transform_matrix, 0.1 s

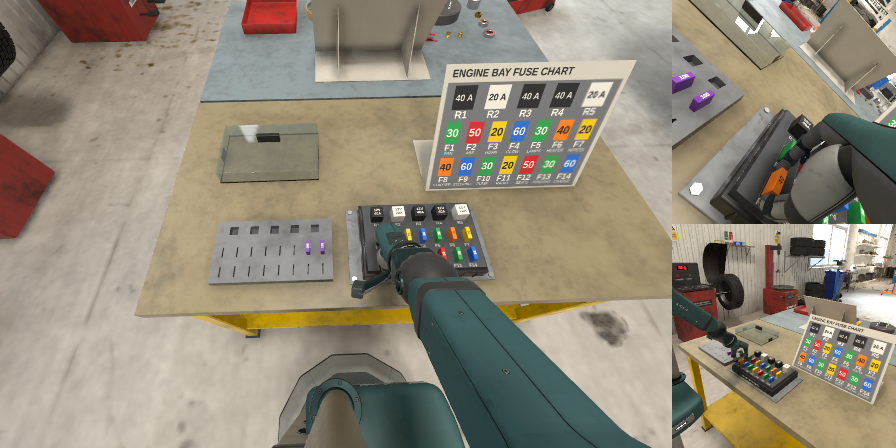R 48 443 69, 0 0 -100, 0 100 0, 17, tips 15 25 124, 16 69 125, 6 45 62. Base. Head 88 62. Camera -58 237 612, 2 47 -88, 100 -4 0
matrix: -1.000 0.003 0.003 0.048 0.003 1.000 0.002 0.443 -0.003 0.002 -1.000 0.069; gripper: 0.017; thumb: 0.015 0.025 0.124; index: 0.016 0.069 0.125; middle: 0.006 0.045 0.062
base: 0.000 0.000 0.000
head: 1.536 1.082

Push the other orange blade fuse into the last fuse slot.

matrix: -1.000 0.003 0.003 0.048 0.003 1.000 0.000 0.443 -0.003 0.000 -1.000 0.101; gripper: 0.020; thumb: 0.015 0.023 0.124; index: 0.015 0.069 0.125; middle: 0.006 0.046 0.062
